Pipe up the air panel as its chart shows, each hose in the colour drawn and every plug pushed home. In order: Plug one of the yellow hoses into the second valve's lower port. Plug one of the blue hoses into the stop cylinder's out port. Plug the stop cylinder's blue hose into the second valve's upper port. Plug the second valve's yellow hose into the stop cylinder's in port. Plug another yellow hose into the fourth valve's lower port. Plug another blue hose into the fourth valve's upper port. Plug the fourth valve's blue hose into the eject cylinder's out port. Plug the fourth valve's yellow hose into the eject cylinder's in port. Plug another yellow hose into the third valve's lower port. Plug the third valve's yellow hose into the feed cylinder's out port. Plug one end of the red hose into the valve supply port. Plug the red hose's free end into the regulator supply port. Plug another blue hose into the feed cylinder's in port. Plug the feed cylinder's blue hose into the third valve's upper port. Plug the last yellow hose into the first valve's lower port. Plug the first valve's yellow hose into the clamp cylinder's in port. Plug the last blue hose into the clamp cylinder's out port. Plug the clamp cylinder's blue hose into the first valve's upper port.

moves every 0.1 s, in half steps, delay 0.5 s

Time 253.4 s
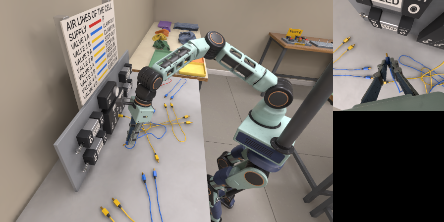C539 R470644381473596489460500592013e551563450

R452556507
R456546507
R466524504
R482508500
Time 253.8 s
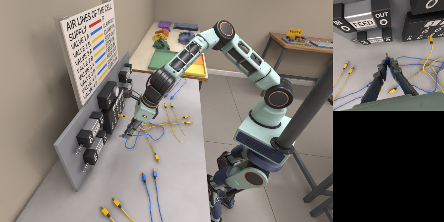C539 R467639384453588500499499600013e556552446

hold
hold
hold
R494498501500502500500
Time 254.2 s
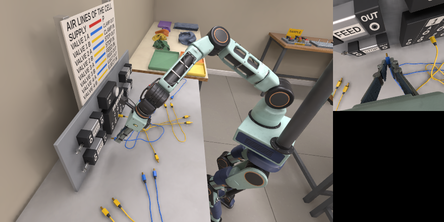C539 R457649386448585505509499600013e551558442

R490498501
R488500499
R486500502
R486500502
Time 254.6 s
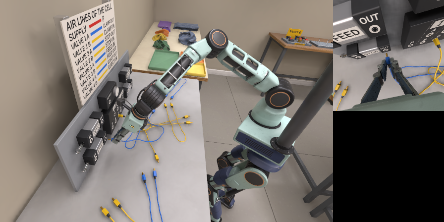C539 R455650386447585505509500600013e550560441

R484500502
R484500502
R480496504500500504500
R479496506
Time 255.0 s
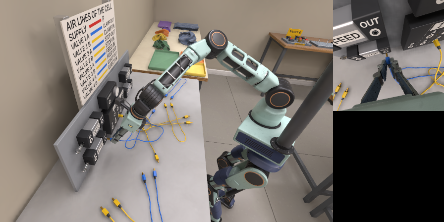C539 R453649386447585506510500599013e549561440

R481496506
R479496506501502506500
R477496507
R481498506501500506500
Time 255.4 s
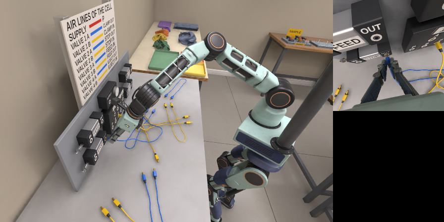C539 R450650386448585506510500600013e548563439

R481496508
hold
hold
R483498508
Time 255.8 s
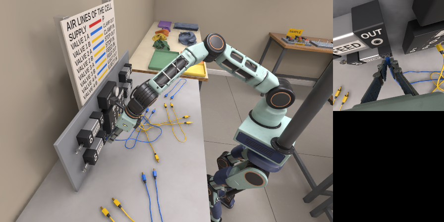C539 R449650386448585505510500599013e547564438

R490498505
R498500502e503498506
R500500502
R500500502500500502512
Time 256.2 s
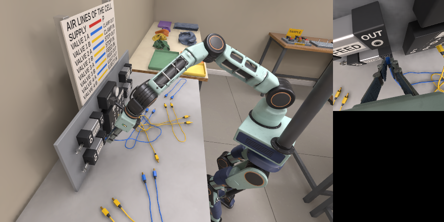C539 R448650386447585505510500600013e547564438

hold
hold
hold
R502496500
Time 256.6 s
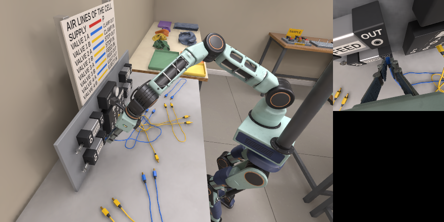C539 R448650386446584506510500600013e548563439

R514482498
R530464499500502500500
R548448517500510500500
R555446540500518500500
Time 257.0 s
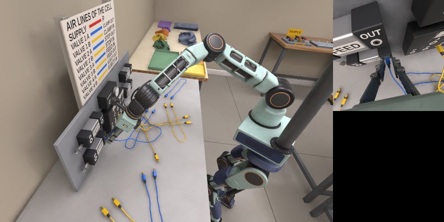C539 R448650386445584506510500600025e548563439

R542466576500532498500e535458526
R525492602500544498500e521482526
R512512613500548498500
R510514616500546498500
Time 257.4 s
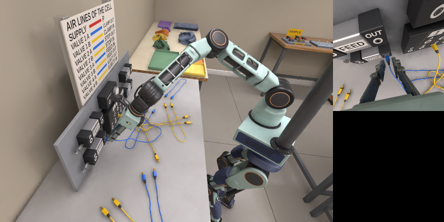C539 R453645386445583506511500599025e550559440

R511512618500548498500
R511510618500548498500e504506520
R513512617500548498500e502510522
R513512617500548500500e500514520
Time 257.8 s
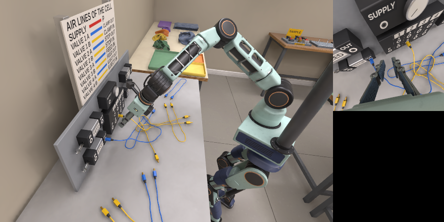C539 R461639404449583520536500593025e557550446

R512512613502546500500e498516516
R512512615502548498500e494520517
R512512613500548498500e492524517
R512512613500546500500e492528517
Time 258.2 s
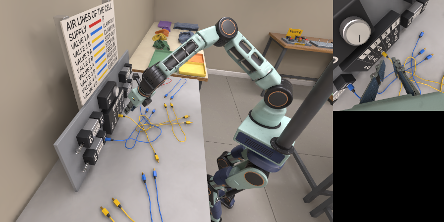C539 R463642432461584537569500572025e559550451

R512514611500546500500e490534517
R510516608500544500500e486540516
R509536580500532500500e483542512
R506554554502522500500e483544508
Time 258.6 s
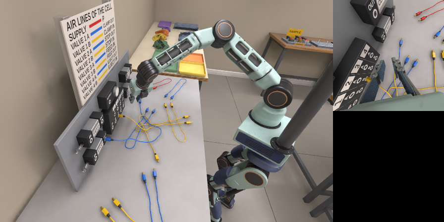C539 R466644454475585547588500547025e559553454

R503554526e486534503
R499542508502502502500e492522503
R500522500
R500508498
